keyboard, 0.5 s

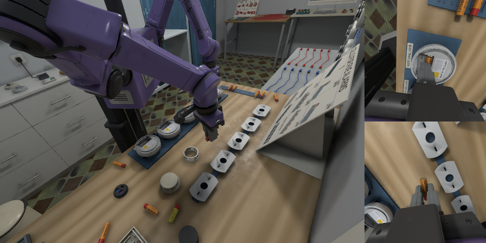R 49 399 409, 10 99 10, 51 3 -86, 13. L 96 427 792, 1 100 0, 76 0 -65, 0. Base. Camera 485, -8 62 78, 99 13 0

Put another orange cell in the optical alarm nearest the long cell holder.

R> x6 L> d40 r11 w22 z14
